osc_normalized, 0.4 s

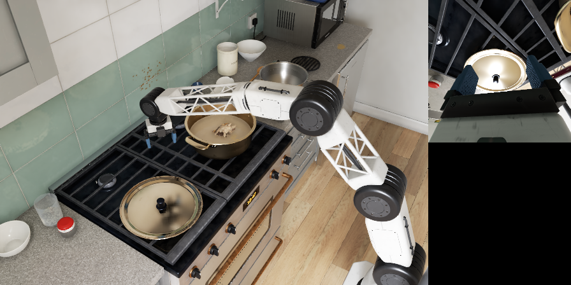R 993 96 207, 0 0 -100, -62 -78 0, 94. Camera 65 1016 1285, 44 -62 -65, -82 -57 -2

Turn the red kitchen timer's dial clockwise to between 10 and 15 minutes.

[0.117, 0.451, -0.020, -0.009, 0.001, 0.432, -1.00]
